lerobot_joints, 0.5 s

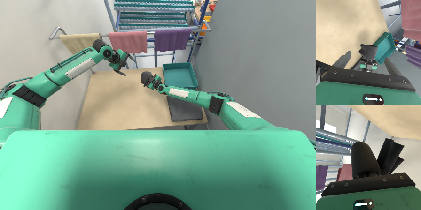R joints 49 13 -86 64 110 20 101, 729 90 249, 75 64 -16, -63 63 -46, 4. L joints 60 46 -65 97 68 -65 -87, 677 197 391, 36 -35 -87, 62 -60 50, 104. Torso joints 929. Base. Head 0 62. Camera 122 1 901, 47 0 -89, 0 -100 0
{"right_j1.pos": 48.6, "right_j2.pos": 12.9, "right_j3.pos": -85.6, "right_j4.pos": 64.3, "right_j5.pos": 109.7, "right_j6.pos": 19.9, "right_j7.pos": 101.3, "right_grip.pos": 4, "left_j1.pos": 59.9, "left_j2.pos": 45.5, "left_j3.pos": -65.1, "left_j4.pos": 97.3, "left_j5.pos": 68.4, "left_j6.pos": -64.8, "left_j7.pos": -87.3, "left_grip.pos": 95, "t1.pos": 929.3, "forward.pos": 0.0, "left.pos": 0.0, "turn_left.pos": 0.0, "pan.pos": 0.0, "tilt.pos": 62.0}

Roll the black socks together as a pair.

{"right_j1.pos": 50.4, "right_j2.pos": 13.5, "right_j3.pos": -90.3, "right_j4.pos": 66.1, "right_j5.pos": 108.4, "right_j6.pos": 23.7, "right_j7.pos": 88.0, "right_grip.pos": 0, "left_j1.pos": 61.0, "left_j2.pos": 42.7, "left_j3.pos": -66.7, "left_j4.pos": 95.3, "left_j5.pos": 67.9, "left_j6.pos": -67.6, "left_j7.pos": -87.0, "left_grip.pos": 95, "t1.pos": 929.2, "forward.pos": 0.1, "left.pos": 0.0, "turn_left.pos": 0.0, "pan.pos": -0.1, "tilt.pos": 62.0}
